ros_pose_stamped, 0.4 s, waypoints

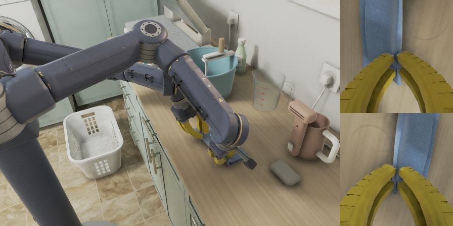R 596 -392 30, 26 35 -90, 96 1 28, 4. L 597 -264 29, 30 -27 -92, -95 -11 -28, 5. Camera 161 -880 740, 36 69 -63, 86 -51 -7
right_pose: {position: {x: 0.5962, y: -0.3918, z: 0.0302}, orientation: {x: -0.666, y: -0.711, z: -0.222, w: 0.028}}
right_gripper: {position: 0.0038}
left_pose: {position: {x: 0.5970, y: -0.2639, z: 0.0288}, orientation: {x: -0.717, y: 0.667, z: -0.205, w: 0.001}}
left_gripper: {position: 0.0046}

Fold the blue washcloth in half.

right_pose: {position: {x: 0.5982, y: -0.3923, z: 0.0302}, orientation: {x: -0.666, y: -0.712, z: -0.219, w: 0.032}}
right_gripper: {position: 0.0060}
left_pose: {position: {x: 0.6023, y: -0.2645, z: 0.0279}, orientation: {x: -0.717, y: 0.667, z: -0.204, w: 0.001}}
left_gripper: {position: 0.0067}
